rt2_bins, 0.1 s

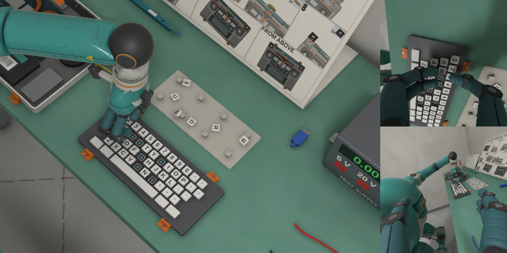R 347 -253 204, 3 99 -10, 95 -6 -31, 126, tips 0 -75 146, 12 74 147, -12 74 147. L 459 236 25, -9 -1 -100, 99 13 -9, 18, tips 0 18 130, 12 -17 131, -12 -16 130. Base. Camera 72 -194 1083, 39 28 -88, 66 -75 5

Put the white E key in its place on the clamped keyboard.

0 128 128 128 128 128 128 0 128 128 128 128 128 128 128 128 128 143 127 129 128 126 138 220 128 128 128 128 128 128 128 128 128 128 128 128
